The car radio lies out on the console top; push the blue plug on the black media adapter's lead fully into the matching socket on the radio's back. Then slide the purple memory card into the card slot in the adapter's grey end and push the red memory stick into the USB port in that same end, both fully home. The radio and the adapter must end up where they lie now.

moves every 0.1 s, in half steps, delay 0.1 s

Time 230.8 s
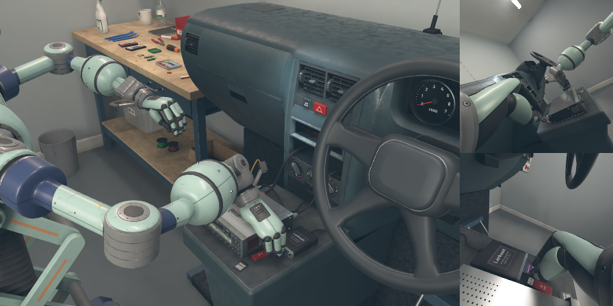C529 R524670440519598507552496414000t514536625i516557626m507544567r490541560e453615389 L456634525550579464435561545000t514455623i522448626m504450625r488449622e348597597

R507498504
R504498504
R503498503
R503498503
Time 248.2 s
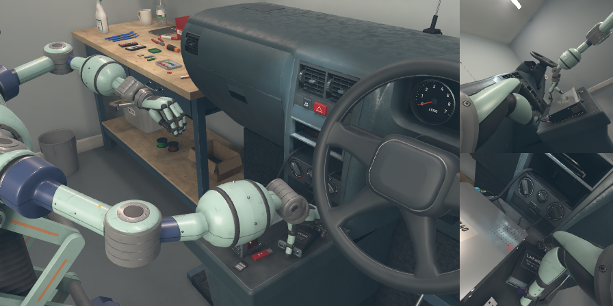C529 R541673451502600502569498572096t515489623i521600625m504601626r488595622e453616389 L456633525550579464435561545000t514455623i522448626m504450625r488449622e348596597

Rr500501500
Ri500501500m500501500r500502500
Rt499500500m500501500
R496498498t500497499i500502500m500504500r500504500
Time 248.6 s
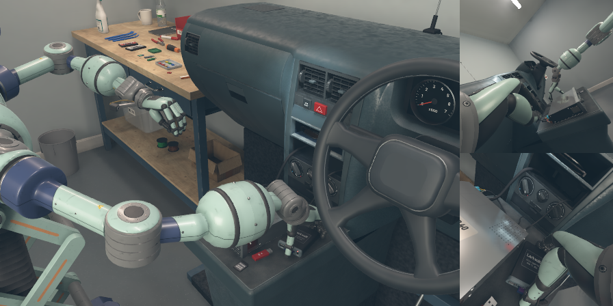C529 R541673451502600502569497572096t515487623i521603625m504603626r488597622e453616389 L456633525550579464435561545000t514455623i522448626m504450625r488449622e348596597

Rt500494497i500508497m500507498r500510500
Ri500508496r500513498
Rt500498499i500506497m500504498
Rt500501500i500506496r500505498
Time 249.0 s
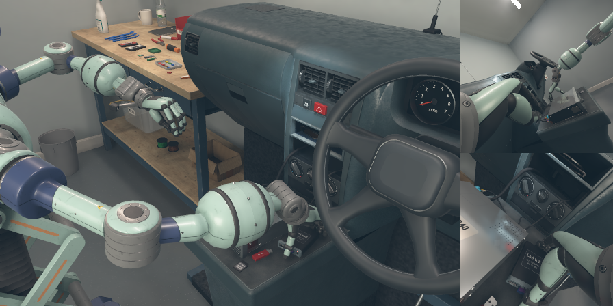C529 R541673451502600502569497573096t515481620i521608623m504610624r487609620e453616389 L456633525550579464435561545000t514455623i522448626m504450625r488449622e348596597

Ri500504497
Ri500502499
Rt500501500i500501499
hold
